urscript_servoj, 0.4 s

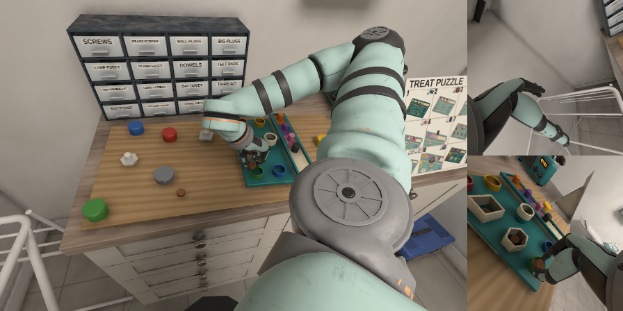R joints 85 100 -98 134 -139 127 -46, 270 -424 67, 0 0 -100, -61 -79 0, 10, tips 13 23 104, 13 53 105, 6 37 53. L joints 115 76 -69 105 125 -107 91, 480 202 369, 0 0 -100, -100 0 0, 81, tips 13 10 103, 18 -89 104, 3 -90 105. Torso joints 275. Base. Head -52 42. Camera 92 -66 494, 40 -58 -71, -78 -62 7
servoj([1.4790, 1.7478, -1.7032, 2.3402, -2.4189, 2.2114, -0.8037]) # right
rq_move(225) # right
set_thumb([0.013, 0.023, 0.104]) # right
set_index([0.013, 0.053, 0.105]) # right
set_middle([0.006, 0.037, 0.053]) # right
servoj([1.9989, 1.3185, -1.1964, 1.8372, 2.1792, -1.8731, 1.5886]) # left
rq_move(0) # left
set_thumb([0.013, 0.010, 0.103]) # left
set_index([0.018, -0.089, 0.104]) # left
set_middle([0.003, -0.090, 0.105]) # left
set_torso([0.275])
set_base([0.000, 0.000, 0.0000])
set_head([-0.8989, 0.7379])

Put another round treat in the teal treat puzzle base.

servoj([1.4380, 1.7775, -1.7047, 2.3314, -2.3777, 2.1735, -0.7303]) # right
rq_move(255) # right
set_thumb([0.013, 0.030, 0.102]) # right
set_index([0.014, 0.047, 0.103]) # right
set_middle([0.006, 0.037, 0.054]) # right
servoj([1.9986, 1.3178, -1.1966, 1.8363, 2.1784, -1.8733, 1.5883]) # left
set_base([0.000, 0.000, 0.0002])
set_head([-0.8968, 0.7370])
